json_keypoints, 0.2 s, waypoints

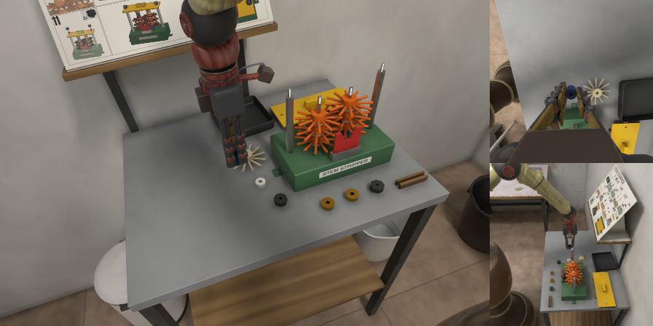R 593 221 114, 1 0 -100, 100 7 1, 21. Base. Camera 125 263 545, 70 -9 -71, -24 -97 -11
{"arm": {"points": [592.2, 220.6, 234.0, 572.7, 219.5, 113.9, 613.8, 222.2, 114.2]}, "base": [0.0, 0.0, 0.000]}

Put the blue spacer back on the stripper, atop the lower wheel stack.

{"arm": {"points": [594.1, 204.7, 287.5, 578.2, 203.6, 167.5, 610.4, 205.7, 167.6]}, "base": [0.1, 0.0, 0.000]}
